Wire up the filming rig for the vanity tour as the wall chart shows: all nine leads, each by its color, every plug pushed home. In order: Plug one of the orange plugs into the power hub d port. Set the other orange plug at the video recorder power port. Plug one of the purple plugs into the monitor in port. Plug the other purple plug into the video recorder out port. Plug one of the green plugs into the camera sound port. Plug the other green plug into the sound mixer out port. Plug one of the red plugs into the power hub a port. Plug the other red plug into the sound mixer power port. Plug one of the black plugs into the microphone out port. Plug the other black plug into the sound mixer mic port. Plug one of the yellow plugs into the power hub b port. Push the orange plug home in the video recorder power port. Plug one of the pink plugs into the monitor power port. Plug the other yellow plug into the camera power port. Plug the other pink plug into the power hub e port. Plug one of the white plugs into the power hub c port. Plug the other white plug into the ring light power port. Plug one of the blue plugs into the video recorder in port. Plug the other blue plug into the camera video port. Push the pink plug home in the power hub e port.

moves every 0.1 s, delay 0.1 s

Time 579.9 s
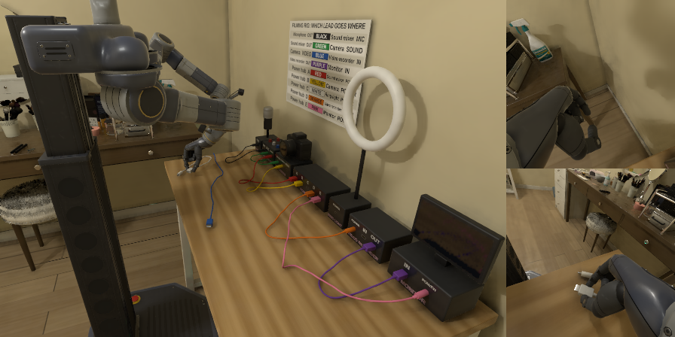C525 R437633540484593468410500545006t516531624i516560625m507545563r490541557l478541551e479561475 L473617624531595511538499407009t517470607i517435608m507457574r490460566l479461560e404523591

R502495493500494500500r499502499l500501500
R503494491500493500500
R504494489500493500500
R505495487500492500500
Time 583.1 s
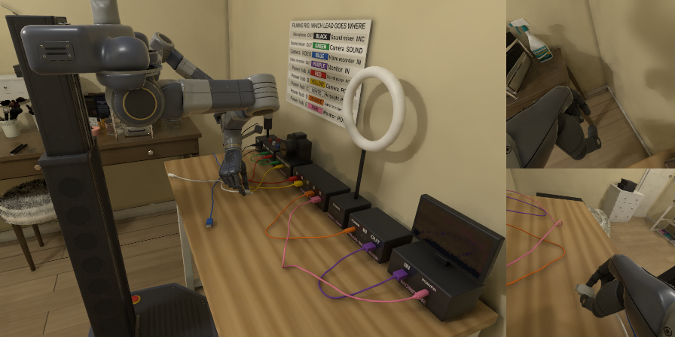C525 R494626480534593491475500403006t517531624i516560625m507545562r490543556l478542551e503541451 L473617625531595511538499407009t517470607i517435608m507457574r490460566l479461560e404523591

R518502501500484500500
R517502501500485499500
R518502502500486499500
R518503502500486500500
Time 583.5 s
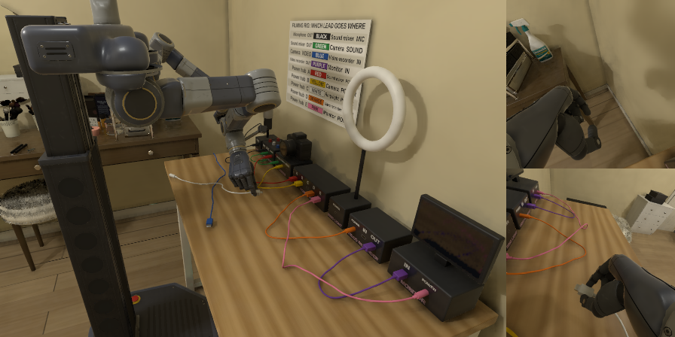C525 R502627481536593499499500400006t517531624i516560625m507545562r490543556l478542551e504539451 L473617624531595511538499407009t517470607i517435608m507457574r490460566l479461560e404523591

R518502502500487500500
R518502503501487500500
R517502503501488500500
R516501502500490500500
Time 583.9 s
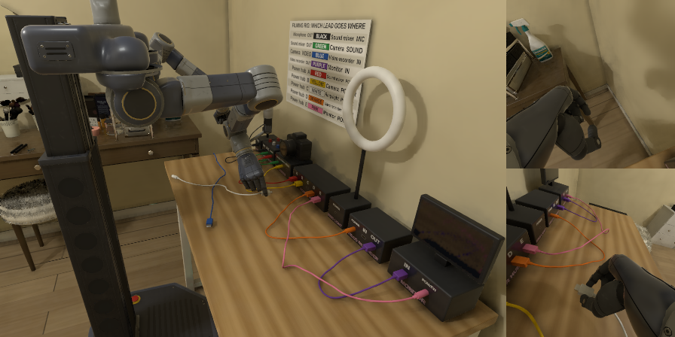C525 R510628483535594507518500402006t517531624i516560625m507545562r490543556l478542551e504536449 L473617624531595511538499407009t517470607i517435608m507457574r490460566l479461560e404523591

R515501503500490500500
R516502504500491500500
R516502504500494499500
R516502504
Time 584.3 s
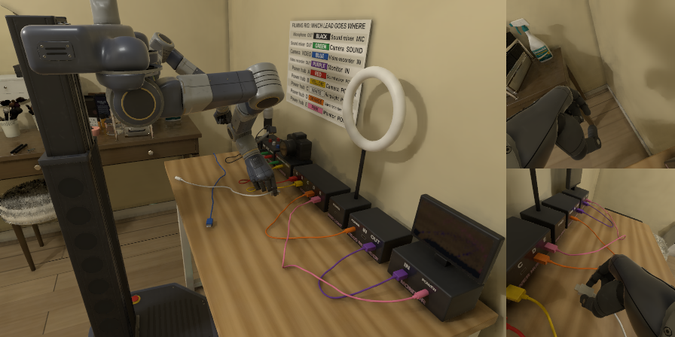C525 R518629485534593511531500405006t517531624i516560625m507545562r490543556l478542551e505536449 L473617624531595511538499407009t517470607i517435608m507457574r490460566l479461560e404523591

R515502505500498500500
R516501505
R515501505501499500500
R513502504501499500500e502510495
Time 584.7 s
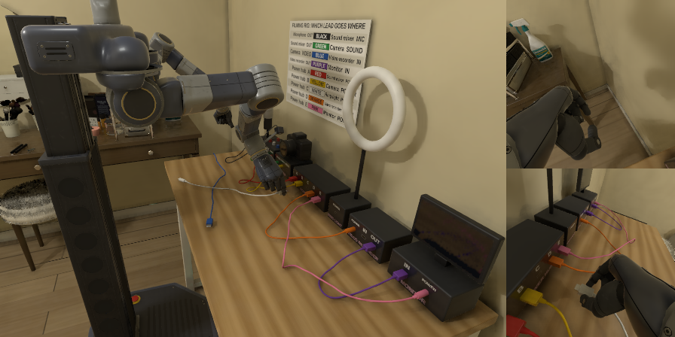C525 R525630488533594511533500405006t517531624i516560625m507545562r490543556l478542551e505537449 L473617625531595511538499407009t517470607i517435608m507457574r490460566l479461560e404523591

R513501504500498499500e502514495
R513500504
R512500504t500513496
R510501503501499500500
